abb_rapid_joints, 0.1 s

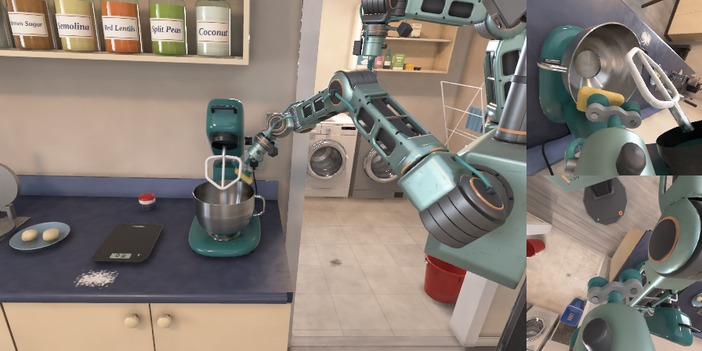R joints 170 -6 29 78 -58 -89 87, 388 10 1460, 0 0 -100, 0 100 0, 40. L joints 124 -18 16 65 53 -32 -60, 707 167 1156, 38 52 -77, 56 54 64, 0. Torso joints 780. Camera -15 851 1530, 63 -69 -37, -73 -68 4
T_ROB_R: MoveAbsJ [169.6,-6.4,28.5,78.1,-58.0,-89.3,87.2], vmax, fine, tool0;
T_ROB_R: g_MoveTo 40.0;
T_ROB_L: MoveAbsJ [124.0,-17.8,16.3,65.1,53.3,-32.1,-60.0], vmax, fine, tool0;
T_ROB_L: g_MoveTo 0.0;
Set_torso [780.0];

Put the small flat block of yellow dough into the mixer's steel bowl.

T_ROB_R: MoveAbsJ [169.7,-6.4,28.5,78.3,-58.1,-89.3,87.2], vmax, fine, tool0;
T_ROB_L: MoveAbsJ [118.0,-18.9,11.3,59.1,54.3,-34.2,-61.0], vmax, fine, tool0;
